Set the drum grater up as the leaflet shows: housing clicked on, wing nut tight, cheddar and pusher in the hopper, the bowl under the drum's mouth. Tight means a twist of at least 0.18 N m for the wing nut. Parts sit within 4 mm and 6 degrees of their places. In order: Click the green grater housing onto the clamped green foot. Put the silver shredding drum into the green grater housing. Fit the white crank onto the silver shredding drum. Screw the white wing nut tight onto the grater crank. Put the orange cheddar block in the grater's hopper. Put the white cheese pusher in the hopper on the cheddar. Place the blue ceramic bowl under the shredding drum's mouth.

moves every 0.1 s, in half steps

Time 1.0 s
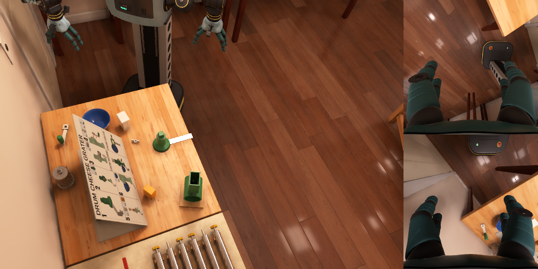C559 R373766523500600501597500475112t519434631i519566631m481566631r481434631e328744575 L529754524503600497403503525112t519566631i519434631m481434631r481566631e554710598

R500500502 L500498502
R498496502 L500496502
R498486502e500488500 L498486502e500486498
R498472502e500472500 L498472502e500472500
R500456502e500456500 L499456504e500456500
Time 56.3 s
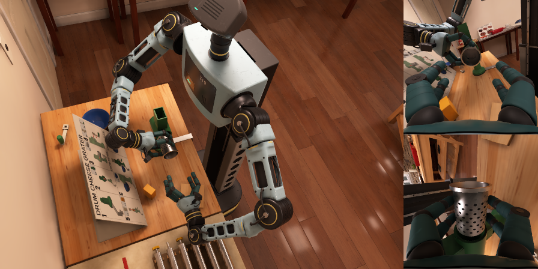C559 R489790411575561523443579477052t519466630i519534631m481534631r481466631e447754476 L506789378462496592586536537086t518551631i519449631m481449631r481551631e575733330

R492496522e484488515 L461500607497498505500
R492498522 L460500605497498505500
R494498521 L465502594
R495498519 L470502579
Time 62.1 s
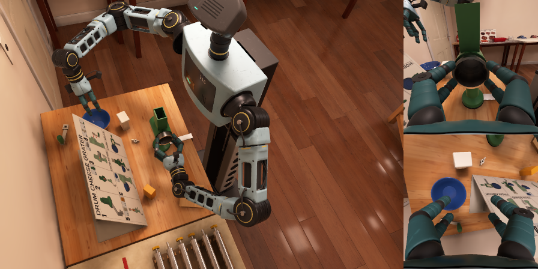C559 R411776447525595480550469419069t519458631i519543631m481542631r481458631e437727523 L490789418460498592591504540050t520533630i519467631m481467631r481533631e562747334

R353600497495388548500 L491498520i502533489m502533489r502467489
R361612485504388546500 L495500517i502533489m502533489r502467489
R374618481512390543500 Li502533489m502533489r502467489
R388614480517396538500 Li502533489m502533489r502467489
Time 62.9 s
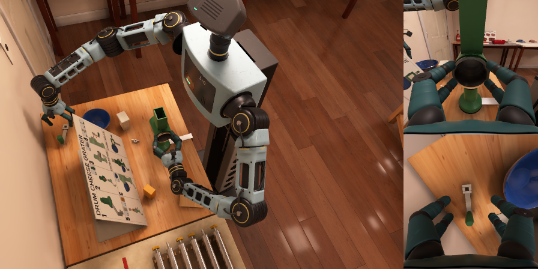C559 R376805445503600499600497500069t519458631i519543631m481542631r481458631e432734493 L488789421460498592592499540050t520533630i519467631m481467631r481533631e560748335

Li502533489m502533489r502467489
Li502533489m502533489r502467489
R502502500 Li502533489m502533489r502467489
Li502533489m502533489r502467489
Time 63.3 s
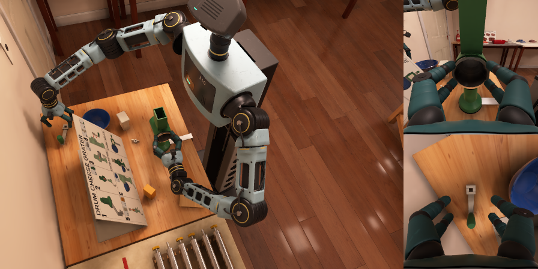C559 R374806445501600501600499503069t519458631i519543631m481542631r481458631e432734492 L488789421460498592592500540050t520533630i519467631m481467631r481533631e560748335

Li502533489m502533489r502467489
R502502502t500507500i500494500m500494500r500506500 Li502533489m502533489r502467489
R502510502t500513500i500488500m500487500r500512500 Li502533489m502533489r502467489
R502522502498500500500i500488500r500512500 Li502533489m502533489r502467489
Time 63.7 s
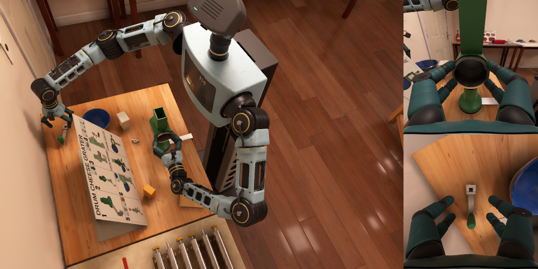C559 R374807445500600501600500503054t519466631i519536631m481535631r481464631e432734492 L488789421460498592592500540050t520533630i519467631m481467631r481533631e560748335

R502544500t500503500i500494500m500494500r500506500 Li502533489m502533489r502467489
R502564500t500510498i500483497m500483497r500517497 Li503533489m503533489r503467489
R502574500t500503500i500495500m500495500r500505500 Li503533489m503533489r503467489
R502574502t500511498i500484497m500484497r500516497 Li503533489m503533489r503467489
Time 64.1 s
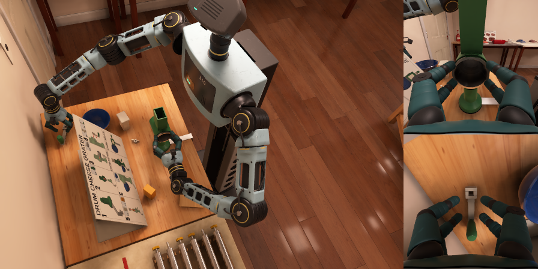C559 R374817445501600500600499503035t519474630i519524630m481524630r481476630e433737487 L488789421460498592592500540050t520533630i519467631m481467631r481533631e560748335

R503558504t500497501i500505501m500505501r500495501 Li503533489m503533489r503467489
R503540504 Li503533489m503533489r503467489
Li503533489m503533489r503467489
Ri500504501 Li503533489m503533489r503467489
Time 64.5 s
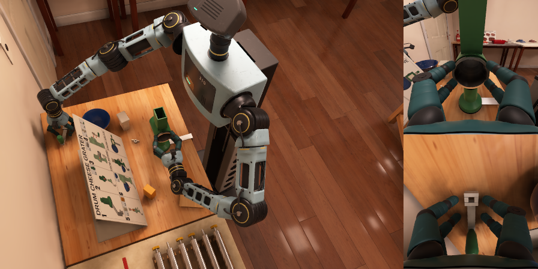C559 R374823445501600500600499503040t519472631i519528631m481528631r481473631e435739481 L488789421460498592592500540050t520533630i519467631m481467631r481533631e560748335

Li503533489m503533489r503467489
Li503533489m503533489r503467489
Rr500498500 Lt498480496i503533489m503533489r503467489
Ri500501500r500497500 Li503533489m503533489r503467489
Rt500505500i500495500m500495500r500505500 Li503533489m503533489r503467489
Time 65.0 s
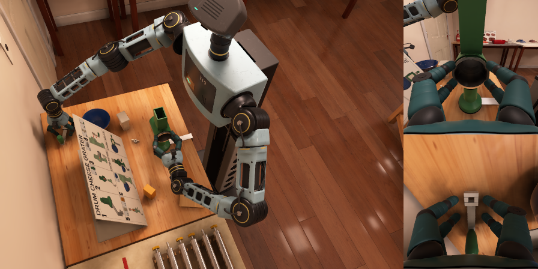C559 R374823445500600500600500503041t519472631i519528631m481528631r481472631e435739480 L488789421460498591592500540050t519533630i519467631m481467631r481533631e560748335

Rt500511500i500489500m500489500r500511500 Li503533489m503533489r503467489
R502502502m500489500 Li503533489m503533489r503467489
Rt500511500i500488500m500489500r500511500 Li503533489m503533489r503467489
R503502504498498500500t500504499i500493498m500494498r500506498 Li503533489m503533489r503467489
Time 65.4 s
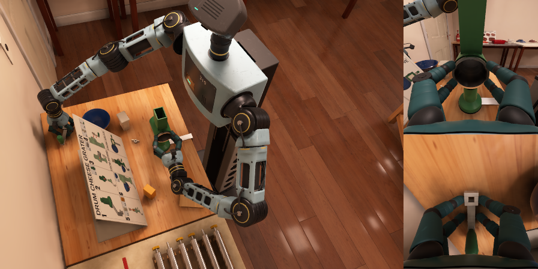C559 R374823444500600501600500503022t519482631i519520631m481519631r481482631e435739480 L489789421460498591592500540050t519533630i519467631m481467631r481533631e560748335

R503504504t500511496i500481493m500482493r500518493 Li503533489m503533489r503467489
R503504504498500502500t500518491i500470485m500473486r500527486 Li503533489m503533489r503467489
Rt500520490i500469483m500473485r500526485 Li503533489m503533489r503467489
R503500504500500500500i500469484m500475486r500524487 Li503533489m503533489r503467489
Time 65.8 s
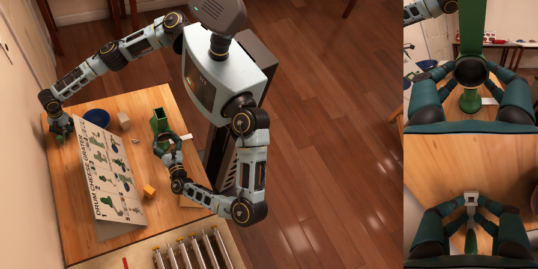C559 R374823444500600500600500503018t519484630i519518630m481512628r481491627e435739481 L488789421460498591592500540050t519533630i519467631m481467631r481533631e560748335

R503496504t500519491m500476487 Li504533489m504533489r504467489
R503488504i500469483m500484492r500515493 Li504533489m504533489r504467489
R503468504t500520491 Li504533489m504533489r504467489
R503450504 Li504533489m504533489r504467489
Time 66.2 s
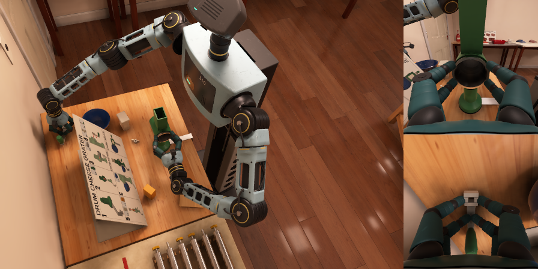C559 R374821444500600500600500504017t519484630i519518630m481508627r481493627e435739483 L488789421460498592592499540050t519533630i519467631m481467631r481533631e560748335

R505442503 Li504533489m504533489r504467489
R505448505e488478533 Li504533489m504533489r504467489
R503464504 Li504533489m504533489r504467489
Li504533489m504533489r504467489
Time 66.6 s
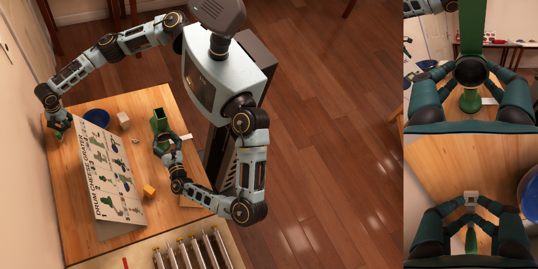C559 R374813445500600500600500504017t519484630i519518630m481508627r481493627e433736489 L488789421460498592592500540050t519533630i519467631m481467631r481533631e560748335

Li504533489m504533489r504467489
R503496504 Li504533489m504533489r504467489
Li504533489m504533489r504467489
Li504533489m504533489r504467489
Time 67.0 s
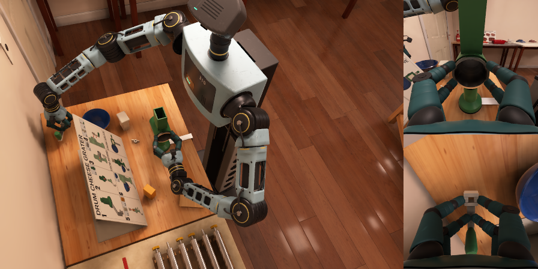C559 R375813445500600500600500504017t519484630i519518630m481508627r481492627e433736489 L488789421460498592592500540050t519533630i519467631m481467631r481533631e560748335

R502496502498502500500 Li504533489m504533489r504467489
R501486492489512498500 Li504533489m504533489r504467489
R500470480479524494500 Li504533489m504533489r504467489
R502446469462544483500 Li504533489m504533489r504467489
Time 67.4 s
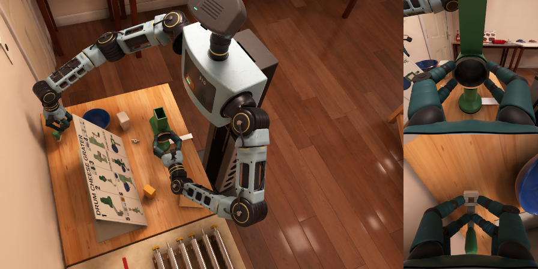C559 R374811443501600494600498497017t519484630i519518630m481508627r481492627e432736490 L488789421460498592592500540050t519533630i519467631m481467631r481533631e560748335

R510424464447564469500 Li504533489m504533489r504467489
R522412476440578450500t500520490i500468482m500484492 Li504533489m504533489r504467489
R536406495435586433500 Li504533489m504533489r504467489
R555410520438586418500 Li504533489m504533489r504467489
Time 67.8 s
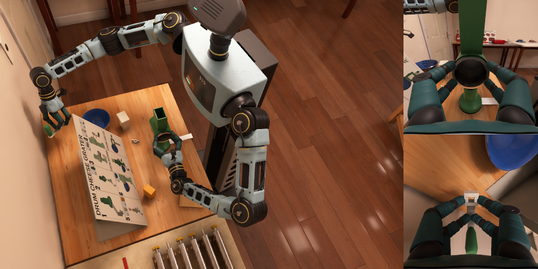C559 R379798437516591462588469463017t519484629i519518630m481508628r481492627e433735498 L488789421460498592592500540050t519533630i519467631m481467631r481533631e560748335

R573414543442584407500 Li504533489m504533489r504467489
R593420562448578396500e546522628 Li504533489m504533489r504467489
R609426573453572389500e560516637 Li504533489m504533489r504467489
R624434579458566384500e573504643 Li504533489m504533489r504467489
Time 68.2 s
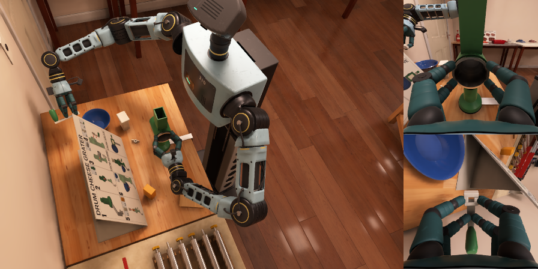C559 R390787443532567433547427450017t519484629i519518630m481508628r481492627e439739517 L488789421460498592592500540050t519533630i519467631m481467631r481533631e560748335

R636442576464558383500e585490641 Li504533489m504533489r504467489
R645454571470550383500e585474631 Li504533489m504533489r504467489
R648464564477542386500e588470614 Li504533489m504533489r504467489
R642478553483534395500e584476590 Li504533489m504533489r504467489
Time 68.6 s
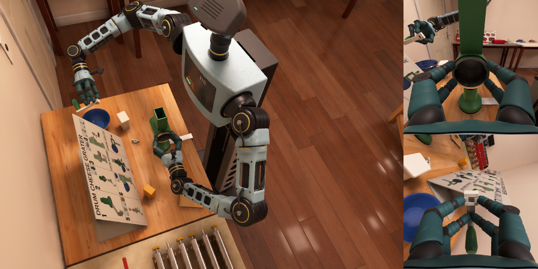C559 R414778454538529412476411461017t519484629i519518630m481508628r481492627e452736538 L488789421460498592592500540050t519533630i519467631m481467631r481533631e560748335

R636490542488526405500e581480573 Li504533489m504533489r504467489
R632502534496520411500e578490557 Li504533489m504533489r504467489
R636514530500516414500e582498550 Li504533489m504533489r504467489
R646528528509512415500e597516543 Li504533489m504533489r504467489
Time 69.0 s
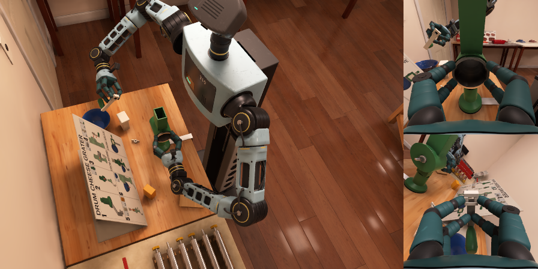C559 R433778458535509407434431468017t519484629i519518630m481508628r481492627e464733549 L488789421460498592592500540050t519533630i519467631m481467631r481533631e560748335

R654544528515510414500e614530536 Li504533489m504533489r504467489
R658558528523506414500e627540525 Li505533489m504533489r504467489
R655570526527504416500e629542515 Li505533489m505533489r505467489
R642572520529502425500e620542502 Li505533489m505533489r505467489
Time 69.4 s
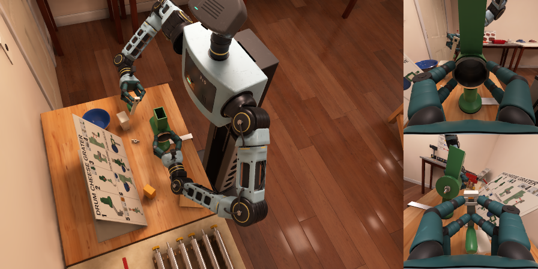C559 R456786462534504406411470466017t519484629i519518630m481508628r481492628e482738553 L488789421460498592592500540050t519533630i519467631m481467631r481533631e560748335

R626568511529502436500e599532496 Li505533489m505533489r505467489
R594552503522500453500e564520496 Li505533489m505533489r505467489
R564536496515500471500e534508498 Li505533489m505533489r505467489
R536520497509498484500i500468481m500485492r500515492e514504499 Li505533489m505533489r505467489
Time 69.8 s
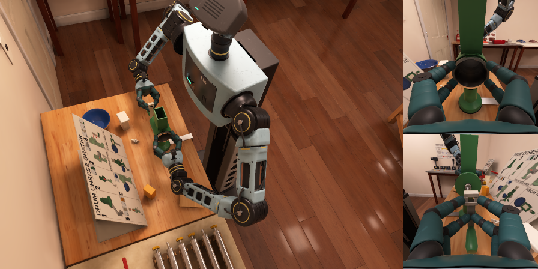C559 R469794462534506406406495465017t519484629i519518630m481508628r481492628e494742553 L488789421460498591592500540050t519533630i519467631m481467631r481533631e560748335

Re504500499 Li505533489m505533489r505467489
R506502501 Li505533489m505533489r505467489
Li505533489m505533489r505467489
Li505533489m505533489r505467489
Li505533489m505533489r505467489
R502500500 Li505533489m505533489r505467489
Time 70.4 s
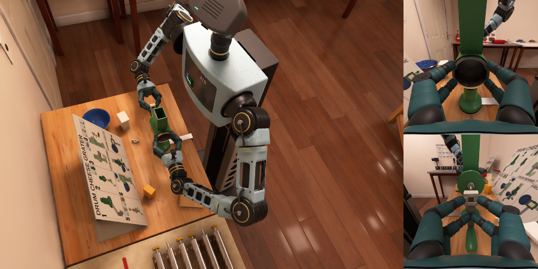C559 R471795462535507407407499464017t519484629i519518630m481508628r481492628e495742553 L488789421460498592592500540050t519533630i519467631m481467631r481533631e560748335

R504500491502502502500 L501498504500500498500i505533489m505533489r505467489
R509500482 Li505533489m505533489r505467489
R513498471505504503500 L500500502502500498500i505533489m505533489r505467489
R518498464507504503500 Li505533489m505533489r505467489
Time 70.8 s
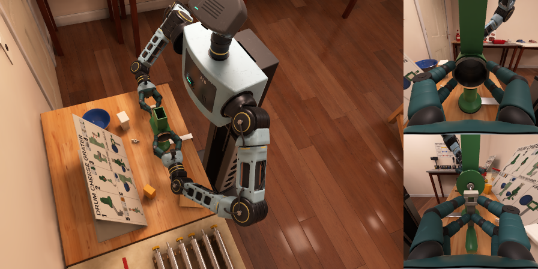C559 R472795460535508407406499465017t519484629i519518630m481508628r481492628e495742552 L488789421460498592592499540050t519533630i519467631m481467631r481533631e560748335

R517498462r500514493 Li505533489m505533489r505467489
R517500462 Li505533489m505533489r505467489
R514500467 Li505533489m505533489r505467489
R511500473 Li505533489m505533489r505467489
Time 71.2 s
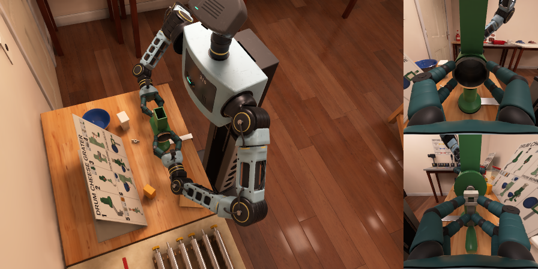C559 R474795454533511406406499466017t519484629i519518630m481508628r481492628e496744552 L488789421460498592592498540050t519533630i519467631m481467631r481533631e560748335

L501498504i505533489m505533489r505467489
Li505533489m505533489r505467489
R502500498 Li505533489m505533489r505467489
R502500500 Li505533489m505533489r505467489
